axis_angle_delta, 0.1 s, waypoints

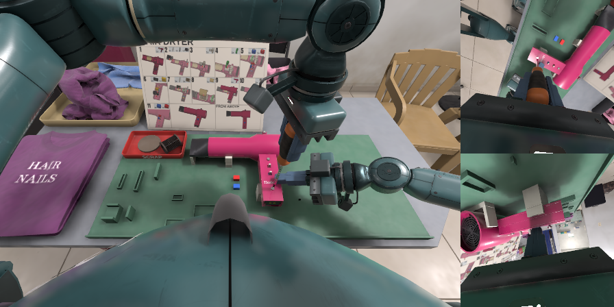R 354 -124 93, 24 86 -46, -96 27 0, 0. L 335 -108 237, 0 0 -100, 98 22 0, 29. Base. Head 0 52. Camera 104 0 509, 62 0 -78, 0 -100 0

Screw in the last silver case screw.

right position: 0.0 -0.1 -0.3; rotation: -0.80 0.58 0.12 0.5
left position: 0.2 0.1 0.0; rotation: 0.00 0.00 1.00 29.5; gripper: 0.0
base: 0.0 0.0 0.0
head: 0.1 -0.2
